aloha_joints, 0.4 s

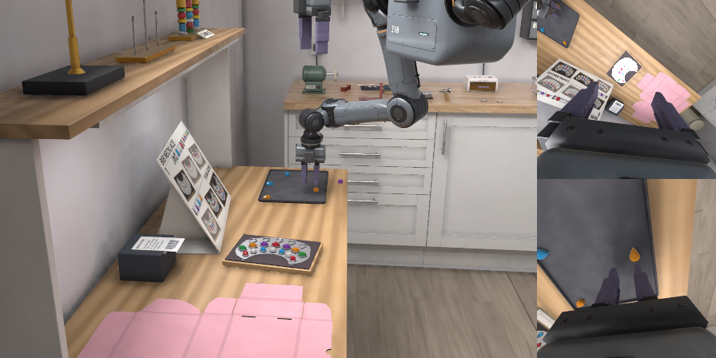R joints -17 -9 61 100 -61 -77 -63, 157 -470 45, 1 0 -100, -88 47 -1, 28. L joints 134 3 -100 113 -63 37 -155, 315 -56 539, 0 0 -100, 0 100 0, 94. Torso joints 616. Base. Camera 856 1317 709, -28 -90 -32, -95 30 -1
[2.347, 0.060, -1.753, 1.980, -1.102, 0.653, -2.706, 1.00, -0.298, -0.160, 1.072, 1.747, -1.062, -1.346, -1.099, 0.30, 0.616, 0.000, 0.000, 0.000]

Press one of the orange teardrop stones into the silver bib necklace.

[2.348, 0.059, -1.753, 1.979, -1.102, 0.653, -2.706, 1.00, -0.340, -0.144, 1.089, 1.722, -1.083, -1.297, -1.131, 0.30, 0.616, 0.000, 0.000, 0.000]
